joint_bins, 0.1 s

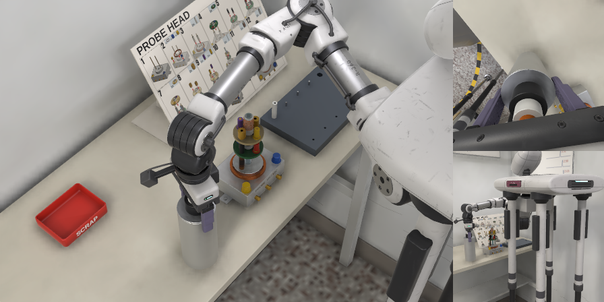R joints 20 107 -84 124 -73 86 29, 519 269 171, 0 -1 -100, 97 -25 0, 76. Torso joints 686. Base. Camera -97 766 1258, 48 -45 -76, -70 -72 -1

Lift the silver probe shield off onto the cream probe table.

127 128 127 129 127 127 129 161 128 128 128 128
